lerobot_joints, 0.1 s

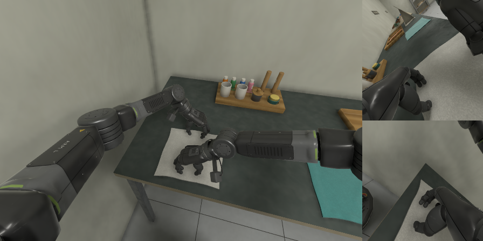R joints 86 17 -114 93 96 -28 -21, 391 74 17, 0 2 -100, -1 100 2, 43, tips 15 16 124, 24 73 125, 6 74 125, -10 40 66, -21 39 60. L joints 71 17 -78 44 109 -65 -75, 581 78 17, 0 -2 -100, -1 100 -2, 42, tips 15 -16 125, 24 -73 126, 6 -73 125, -10 -40 66, -21 -39 59. Torso joints 303. Base. Head 14 43. Camera 89 21 597, 68 18 -71, 25 -97 -1
{"right_j1.pos": 85.8, "right_j2.pos": 16.6, "right_j3.pos": -113.8, "right_j4.pos": 93.3, "right_j5.pos": 95.8, "right_j6.pos": -28.0, "right_j7.pos": -21.1, "right_grip.pos": 44, "right_thumb_x.pos": 14.6, "right_thumb_y.pos": 15.9, "right_thumb_z.pos": 124.3, "right_index_x.pos": 23.6, "right_index_y.pos": 73.4, "right_index_z.pos": 125.5, "right_middle_x.pos": 6.2, "right_middle_y.pos": 73.8, "right_middle_z.pos": 125.1, "right_ring_x.pos": -10.0, "right_ring_y.pos": 40.2, "right_ring_z.pos": 65.9, "right_little_x.pos": -21.4, "right_little_y.pos": 39.2, "right_little_z.pos": 59.9, "left_j1.pos": 71.0, "left_j2.pos": 16.9, "left_j3.pos": -78.0, "left_j4.pos": 43.6, "left_j5.pos": 109.2, "left_j6.pos": -65.3, "left_j7.pos": -74.7, "left_grip.pos": 44, "left_thumb_x.pos": 15.1, "left_thumb_y.pos": -16.5, "left_thumb_z.pos": 124.7, "left_index_x.pos": 24.0, "left_index_y.pos": -73.2, "left_index_z.pos": 125.6, "left_middle_x.pos": 5.9, "left_middle_y.pos": -73.5, "left_middle_z.pos": 125.3, "left_ring_x.pos": -9.9, "left_ring_y.pos": -40.1, "left_ring_z.pos": 66.3, "left_little_x.pos": -21.4, "left_little_y.pos": -38.9, "left_little_z.pos": 59.4, "t1.pos": 303.3, "forward.pos": 0.0, "left.pos": 0.0, "turn_left.pos": 0.0, "pan.pos": 14.3, "tilt.pos": 43.1}

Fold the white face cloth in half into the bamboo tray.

{"right_j1.pos": 85.7, "right_j2.pos": 16.6, "right_j3.pos": -113.8, "right_j4.pos": 93.2, "right_j5.pos": 95.9, "right_j6.pos": -28.0, "right_j7.pos": -21.3, "right_grip.pos": 26, "right_thumb_x.pos": 14.6, "right_thumb_y.pos": 20.5, "right_thumb_z.pos": 124.2, "right_index_x.pos": 23.5, "right_index_y.pos": 70.5, "right_index_z.pos": 125.4, "right_middle_x.pos": 6.2, "right_middle_y.pos": 71.5, "right_middle_z.pos": 125.0, "right_ring_x.pos": -9.9, "right_ring_y.pos": 40.2, "right_ring_z.pos": 65.9, "right_little_x.pos": -21.3, "right_little_y.pos": 39.2, "right_little_z.pos": 60.0, "left_j1.pos": 70.9, "left_j2.pos": 16.8, "left_j3.pos": -77.9, "left_j4.pos": 43.4, "left_j5.pos": 109.3, "left_j6.pos": -65.3, "left_j7.pos": -74.9, "left_grip.pos": 26, "left_thumb_x.pos": 15.1, "left_thumb_y.pos": -22.6, "left_thumb_z.pos": 124.2, "left_index_x.pos": 23.5, "left_index_y.pos": -69.8, "left_index_z.pos": 125.1, "left_middle_x.pos": 5.9, "left_middle_y.pos": -70.6, "left_middle_z.pos": 125.2, "left_ring_x.pos": -9.9, "left_ring_y.pos": -40.7, "left_ring_z.pos": 65.9, "left_little_x.pos": -20.9, "left_little_y.pos": -39.0, "left_little_z.pos": 59.2, "t1.pos": 303.1, "forward.pos": 0.0, "left.pos": 0.0, "turn_left.pos": 0.0, "pan.pos": 14.1, "tilt.pos": 43.1}
